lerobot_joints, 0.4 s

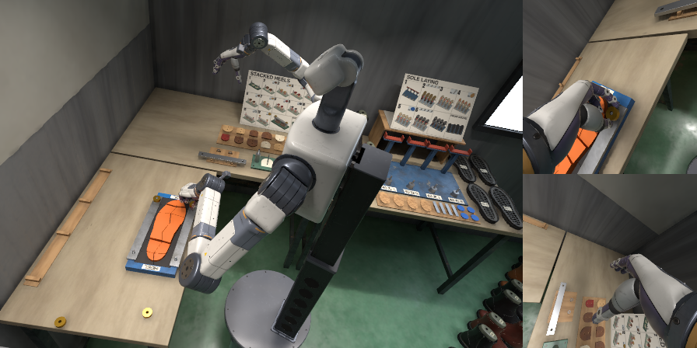R joints 72 62 -43 112 -112 94 -141, 538 -317 432, 0 0 -100, 100 0 0, 96, tips 15 -12 123, 21 106 124, 4 106 125, -13 107 122, -28 104 102. L joints 23 30 -61 115 5 -76 55, 438 61 54, 0 0 -100, -98 21 0, 5, tips -1 -32 124, 30 -59 126, 7 -45 70, -10 -41 62, -22 -41 55. Torso joints 815. Camera -39 786 1066, 22 -70 -68, -89 -43 16
{"right_j1.pos": 72.3, "right_j2.pos": 62.3, "right_j3.pos": -43.2, "right_j4.pos": 112.3, "right_j5.pos": -112.3, "right_j6.pos": 94.4, "right_j7.pos": -140.8, "right_grip.pos": 100, "right_thumb_x.pos": 15.0, "right_thumb_y.pos": -12.0, "right_thumb_z.pos": 123.1, "right_index_x.pos": 21.1, "right_index_y.pos": 105.6, "right_index_z.pos": 124.2, "right_middle_x.pos": 4.0, "right_middle_y.pos": 106.2, "right_middle_z.pos": 125.3, "right_ring_x.pos": -12.5, "right_ring_y.pos": 106.7, "right_ring_z.pos": 121.6, "right_little_x.pos": -28.1, "right_little_y.pos": 104.4, "right_little_z.pos": 102.2, "left_j1.pos": 22.6, "left_j2.pos": 30.4, "left_j3.pos": -60.8, "left_j4.pos": 115.5, "left_j5.pos": 5.2, "left_j6.pos": -76.0, "left_j7.pos": 54.6, "left_grip.pos": 6, "left_thumb_x.pos": -0.7, "left_thumb_y.pos": -31.7, "left_thumb_z.pos": 124.5, "left_index_x.pos": 29.8, "left_index_y.pos": -59.5, "left_index_z.pos": 125.6, "left_middle_x.pos": 7.0, "left_middle_y.pos": -44.5, "left_middle_z.pos": 69.6, "left_ring_x.pos": -9.9, "left_ring_y.pos": -41.0, "left_ring_z.pos": 62.0, "left_little_x.pos": -21.7, "left_little_y.pos": -40.9, "left_little_z.pos": 55.0, "t1.pos": 814.8}

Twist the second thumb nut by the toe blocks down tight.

{"right_j1.pos": 72.3, "right_j2.pos": 62.3, "right_j3.pos": -43.2, "right_j4.pos": 112.3, "right_j5.pos": -112.3, "right_j6.pos": 94.4, "right_j7.pos": -140.8, "right_grip.pos": 100, "right_thumb_x.pos": 14.9, "right_thumb_y.pos": -11.9, "right_thumb_z.pos": 123.1, "right_index_x.pos": 21.1, "right_index_y.pos": 105.6, "right_index_z.pos": 124.3, "right_middle_x.pos": 3.9, "right_middle_y.pos": 106.2, "right_middle_z.pos": 125.3, "right_ring_x.pos": -12.6, "right_ring_y.pos": 106.7, "right_ring_z.pos": 121.6, "right_little_x.pos": -28.1, "right_little_y.pos": 104.4, "right_little_z.pos": 102.2, "left_j1.pos": 22.6, "left_j2.pos": 30.4, "left_j3.pos": -60.9, "left_j4.pos": 115.4, "left_j5.pos": 5.2, "left_j6.pos": -75.9, "left_j7.pos": 54.5, "left_grip.pos": 18, "left_thumb_x.pos": 7.6, "left_thumb_y.pos": -23.3, "left_thumb_z.pos": 124.5, "left_index_x.pos": 22.4, "left_index_y.pos": -68.1, "left_index_z.pos": 125.3, "left_middle_x.pos": 6.9, "left_middle_y.pos": -44.6, "left_middle_z.pos": 69.1, "left_ring_x.pos": -9.9, "left_ring_y.pos": -41.0, "left_ring_z.pos": 61.3, "left_little_x.pos": -21.5, "left_little_y.pos": -40.9, "left_little_z.pos": 54.2, "t1.pos": 814.7}
